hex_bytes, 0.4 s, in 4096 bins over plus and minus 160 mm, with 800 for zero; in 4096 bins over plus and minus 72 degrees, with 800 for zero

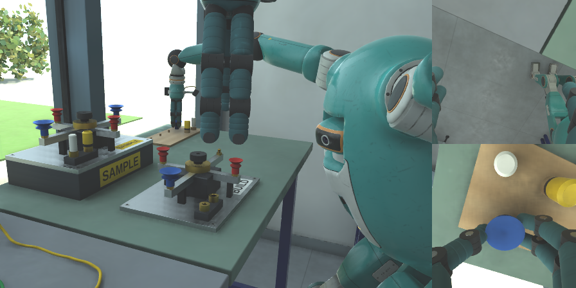R -141 295 1385, 0 100 0, 5 0 -100, 26, tips 0 -23 145, 12 21 146, -12 20 147. L 12 62 361, 0 100 0, 4 0 100, 126, tips 0 75 145, 12 -74 147, -12 -74 147. Base. Camera 1150, 1 26 96, 100 -3 0

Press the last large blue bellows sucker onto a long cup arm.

80480774D800800800F788008767C38007947D48007957CB800800800800800800000800800800800800800800800800800800800
